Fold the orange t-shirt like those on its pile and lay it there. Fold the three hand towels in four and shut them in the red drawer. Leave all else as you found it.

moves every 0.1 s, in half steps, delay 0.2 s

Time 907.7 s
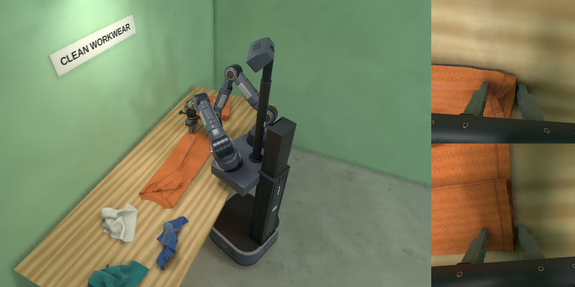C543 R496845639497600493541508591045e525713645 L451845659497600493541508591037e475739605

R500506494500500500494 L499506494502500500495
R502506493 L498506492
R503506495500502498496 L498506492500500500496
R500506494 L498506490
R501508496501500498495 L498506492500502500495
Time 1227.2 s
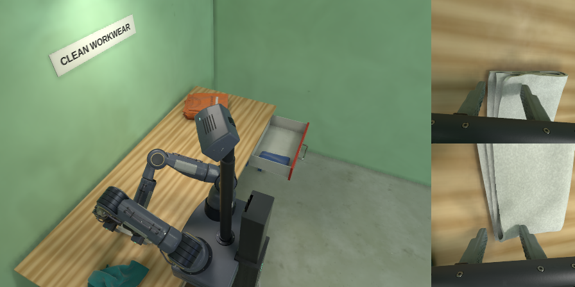C543 R410839437510597522539476589049e431732478 L371839454510597522539476589053e402719410

R502518501 L504516501
L502508500
hold
hold
R503506503504500499496 L505508503504500499495
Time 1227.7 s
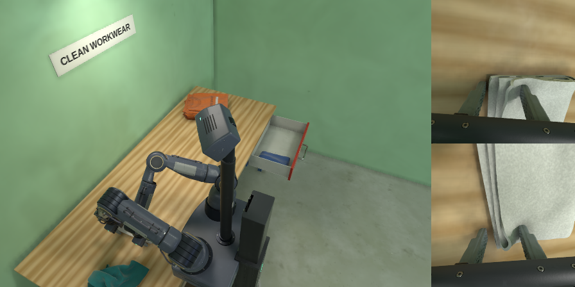C543 R410844437509597522539476589048e430735477 L371844455509597521539477589052e400723412

R503506505506500499491 L505508505506500499490
R506506507507500496500 L506508507507500496500
R507506511507500496490 L507508511507500496486
R507506511507500496500e495514497 L509508512507500496500
R507506511507500496494 L509506510508500498494
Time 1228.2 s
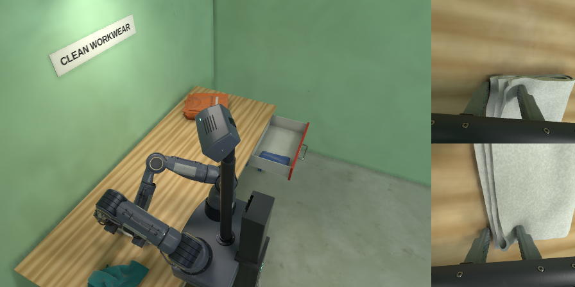C543 R410844437511596525538473588035e430736476 L371844455510597523539474589037e400724410

R507506511507500496500 L509508512509500496500
R507506511508500498494 L507508511509500496494
R507508511508500498500 L507508513507500496500
R506506509505500497495 L506508509506500499495
R507508511505500497500 L507510511508500498500
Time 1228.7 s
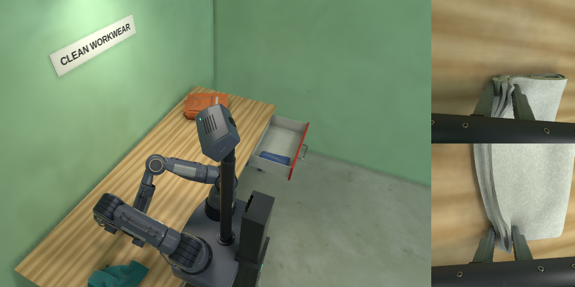C543 R410844438512595530538468587024e429737475 L371844456513595529538468587026e397725407

R506508509505500497494 L506508507507500496494
R506508509507500496500 L509510510507500496500
R506510509505500497491 L508510508505500497492
R507510511506500499500 L509512510506500499500
R507510511506500499500 L506512509506500499493
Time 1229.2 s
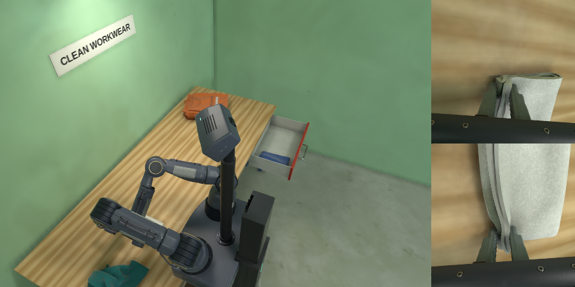C543 R411844440515593535537462585015e429738473 L372844458515592535537462585015e395727403

hold
R507512511501500498492 L507512504500500498493
L507512504500500498493
L507512504500500500494
hold
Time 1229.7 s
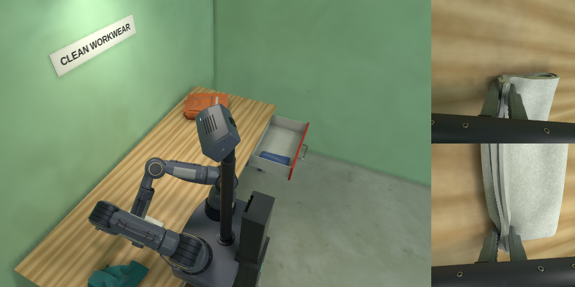C543 R411844440516592537537460584014e429739471 L372844458516591538536459584013e394728401

hold
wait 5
R509498512500500500500 L508500506496502501500
R510484514496500501500 L509488510492502502500
R510466514491500504500 L510470514488500503500
R512454515489500505500 L512456514489500505500
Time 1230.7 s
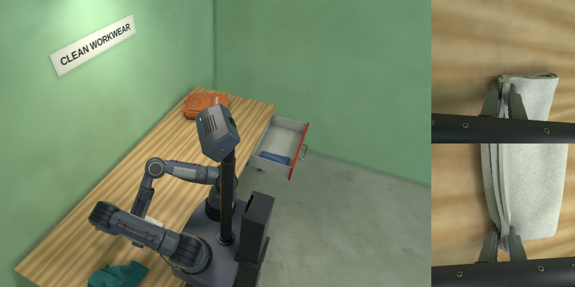C543 R411844441516592537537460584014e429738472 L372843459516591538537459583013e395728401

R513442517487500505500 L512444515485500506500
R513442519485498506500e526450561 L511440520483498506500
R512440522483498506500e532450568 L512438524482498509500
R512442524483496506500e536452567 L512442522482496509500
R514444523483494506500e539454564 L508444515481494507500
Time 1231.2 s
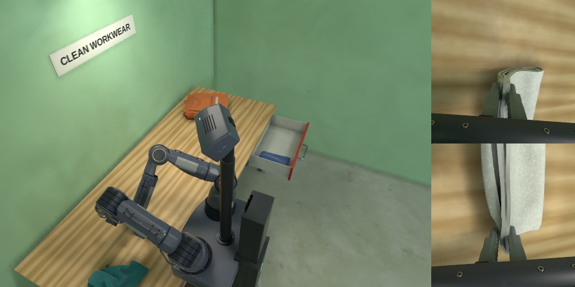C543 R413832445511596527538471588013e434726483 L374832463512595527538470588011e404717410

R512448524483490506500 L504446507483490506500
R512450524485484504500 L503450497485484506500
R513450526488478503500 L501452489486476503500
R513452526490474502495 L502454483486472503500
R510458522490472502495 L501458479488472503500
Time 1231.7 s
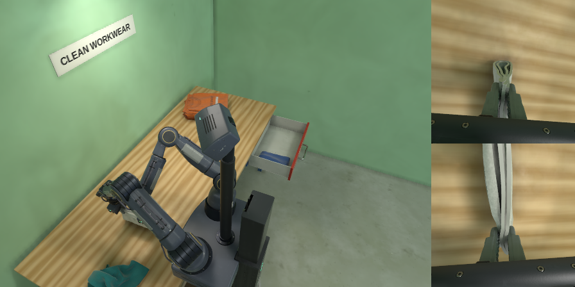C543 R416818451504599513532487594010e444715499 L376818466505599514532485593011e416707418

R509466520490470501495 L500464477490470502500
R506472517490470501500 L500470475490470501500
R504478515494470500500e522502536 L502476475492470500500
R505482513496470499500e516504529 L504480474496470499500
R503484512498468500500e512504524 L505482470498468500500
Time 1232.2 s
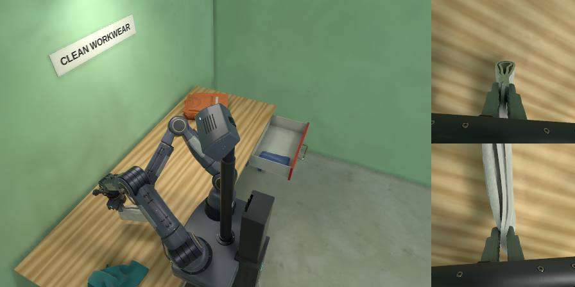C543 R418808457500600504508496600010e455709510 L376808461501600505508495600011e424701420

R499484513498468500500 L506482467498468500500
R497486513500468500500 L506486466498468500500
R497486513500470498500 L505488464498470499500
R495488512498470499500 L507488463498468499500
R495488512498468500500 L509488465498468500500
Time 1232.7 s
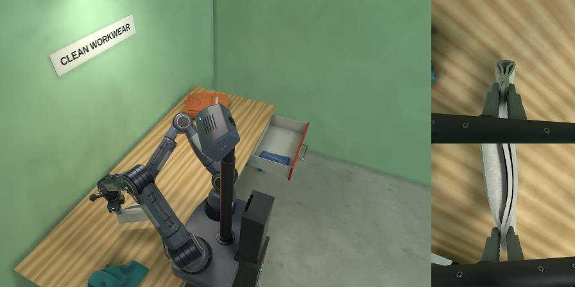C543 R418804460500600502481498598009e458710516 L376804453500600502481498598011e428697417

R494490510498468500500 L510490466498468500500
R494490508500468500500 L510492466498468499500
R491492506500468500500 L509492471498468499500e516492500
R489492507500468500500 L511492472498468500500e517492502
R489494507500468500500 L514492474500468500500e516490500
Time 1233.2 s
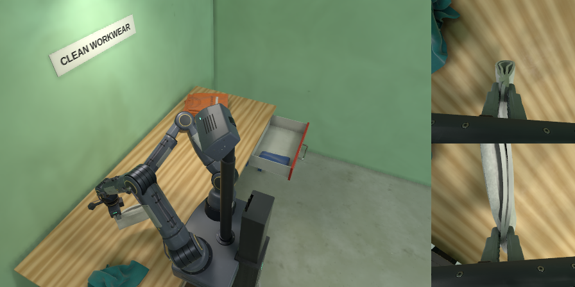C543 R416801463500600500455500589009e460711520 L378801444500600501456499590011e432694415

R489494505500470500500 L514492476500468500500e515490496
R487494505500470500500 L514494476500468500500e515492494
R485494506500468500500 L516494475500468500500e515492496
R485494506500468500500 L518494475500468500500
R483494506500468502500 L519494479500468500500
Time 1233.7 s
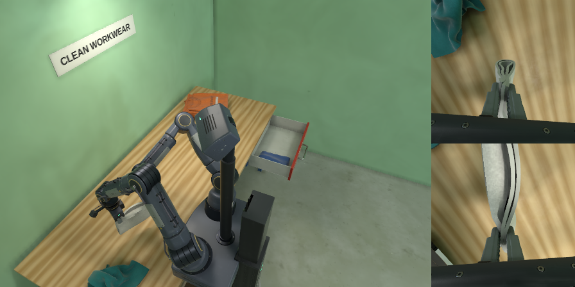C543 R413800465500600500433500574009e459714522 L381800438500600500433500574011e437691414

R483496506500468502500e492518508 L517496479500470500500
R482496509500468500500e490520509 L517496479500468500500
R483496506500472500500e491518506 L518496481500472500500
R487496505500476500500 L516496483500476500500
R491498504500482502500 L514498488500482500500
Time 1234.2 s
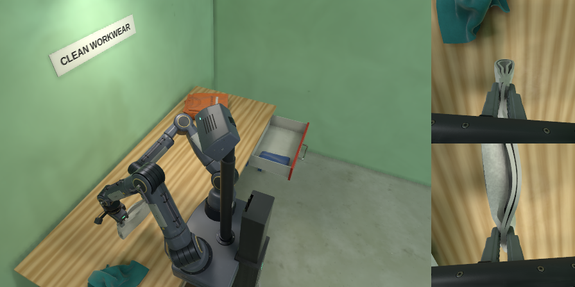C543 R408799467500600500415500553009e457717524 L385799432500600501416500554011e441689412

R493498504500486502500 L510498491500486500500
L507498494
L503498497
hold
hold
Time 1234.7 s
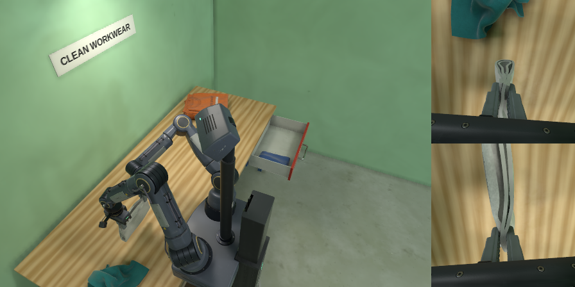C543 R405798468499600500409500541009e456719524 L388799430500600501409500541011e444687411

hold
hold
R501500498 L501498498
hold
hold
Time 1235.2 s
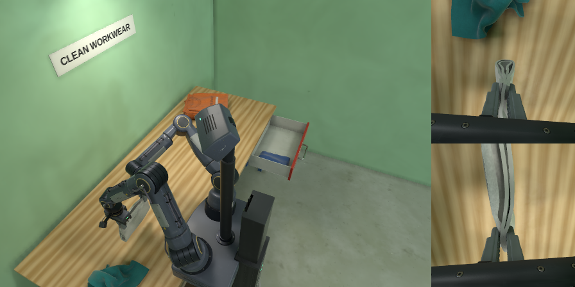C543 R405799468499600500409500541009e456719524 L388799430500600501409500541011e444687412

hold
hold
hold
hold
hold
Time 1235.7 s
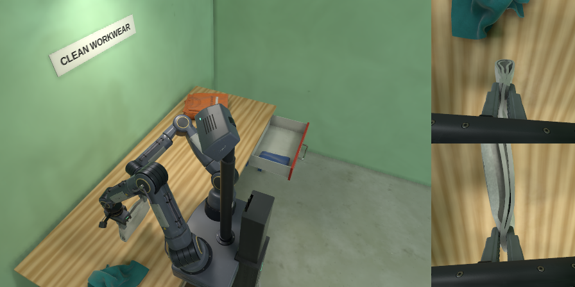C543 R405799468499600500409500541009e456719524 L388798429500600501409500541011e444687411

hold
hold
B501499498
B503495493
R502498500 B506490486
B509485479
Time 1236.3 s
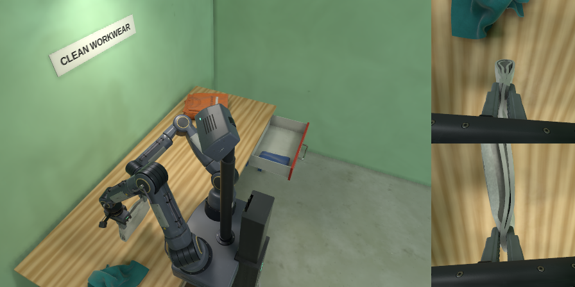C543 R405799469499600500409499541009e456719524 L388798430500600501409500542011e444687412

L502500501498498500500 B512481471
B514476464
L502498501 B516471458
B519466451
R503498503500500500500 B521463446
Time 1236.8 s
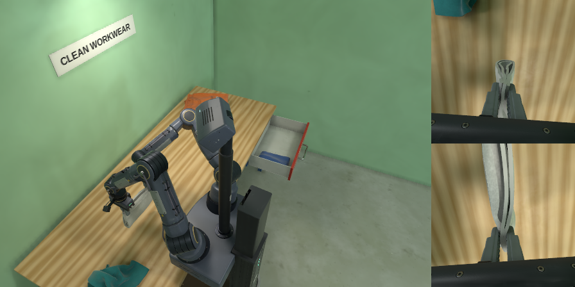C543 R409799489499600500413500549009e464719537 L388799452500600500413500549011e442688426

B523458439
L502498501500502500500 B524455434
R504498501500502500500 B526451429
B528448425
R504500499 B529446423
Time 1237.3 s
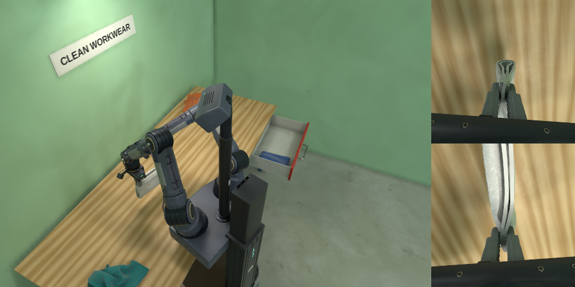C543 R424799531500600500425500566009e486719565 L395799499501600500425500566011e443688461

B529444420
R503498497500502500500 L503498495 B531441415
B531440414
B532438411
B532436409
